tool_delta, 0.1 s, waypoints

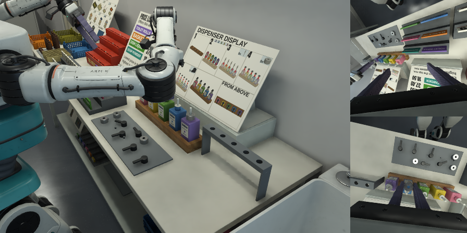R -30 436 888, 0 100 0, -60 0 80, 31. L -356 354 1237, 59 77 -22, -32 48 81, 128. Base. Camera 1445, 0 51 86, 100 0 0

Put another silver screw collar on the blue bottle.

R472500499500500474490 L501501501 B500500500
